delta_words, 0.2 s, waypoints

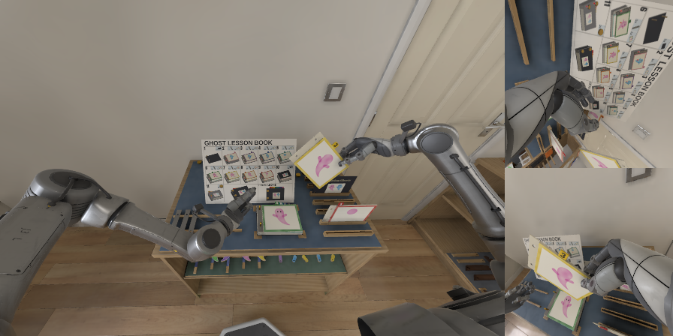R 310 374 455, -74 64 -18, -9 17 98, 0, tips 17 41 134, 25 57 136, 7 57 135, -11 55 131. L -5 473 400, 69 -31 66, 8 -87 -49, 36, tips 14 -24 134, 26 -76 135, 7 -77 136, -11 -43 71. Base. Head -12 41. Camera 1465, 0 66 75, 100 0 0

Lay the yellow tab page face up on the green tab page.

R left 18 down 4 away 2 tipnear 2 ccw 1 tipleft 3t499524490i497485494m499496497r500497499 L right 3 up 3 away 4 tipaway 5 cw 4 tipleft 6 close 1t501500500r500500500 B501499500
